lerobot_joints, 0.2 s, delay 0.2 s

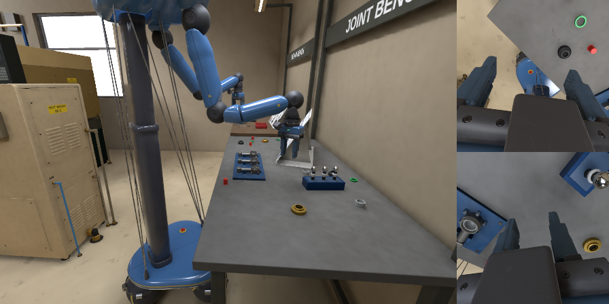R joints 47 7 100 0 -107 -60, 354 -504 134, 0 0 -100, 24 -97 0, 42. L joints 0 30 83 0 -114 0, 601 214 232, 0 0 -100, 0 -100 0, 94. Torso joints 842. Base. Camera -335 -1074 424, 52 79 -31, 83 -55 0
{"right_j1.pos": 46.6, "right_j2.pos": 7.3, "right_j3.pos": 99.6, "right_j4.pos": -0.1, "right_j5.pos": -106.7, "right_j6.pos": -60.5, "right_grip.pos": 45, "left_j1.pos": -0.2, "left_j2.pos": 30.4, "left_j3.pos": 83.3, "left_j4.pos": 0.0, "left_j5.pos": -113.7, "left_j6.pos": 0.2, "left_grip.pos": 100, "t1.pos": 841.8, "forward.pos": 0.0, "left.pos": 0.0, "turn_left.pos": 0.0}

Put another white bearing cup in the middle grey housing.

{"right_j1.pos": 46.4, "right_j2.pos": 7.1, "right_j3.pos": 100.0, "right_j4.pos": -0.2, "right_j5.pos": -106.9, "right_j6.pos": -60.3, "right_grip.pos": 45, "left_j1.pos": 0.0, "left_j2.pos": 30.4, "left_j3.pos": 83.3, "left_j4.pos": 0.1, "left_j5.pos": -113.7, "left_j6.pos": 0.0, "left_grip.pos": 100, "t1.pos": 841.8, "forward.pos": 4.0, "left.pos": -89.4, "turn_left.pos": 4.3}
